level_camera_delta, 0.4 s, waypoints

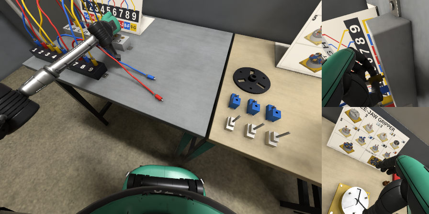R 516 36 90, 0 100 1, 58 -1 82, 96, tips 15 -12 123, 21 106 124, 4 106 125, -13 107 122, -28 104 102. L -270 324 620, -68 39 62, -67 3 -74, 2, tips 17 -35 106, 18 -58 108, 6 -45 62, -10 -43 55, -22 -42 51. Base. Head 5 48. Camera 382, -2 87 50, 100 2 0

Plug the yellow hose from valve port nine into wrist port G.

R499500502500500500500 L496513498499500500498t505480489i506522483m500500500r500501500l500500500 B500500500 E500500
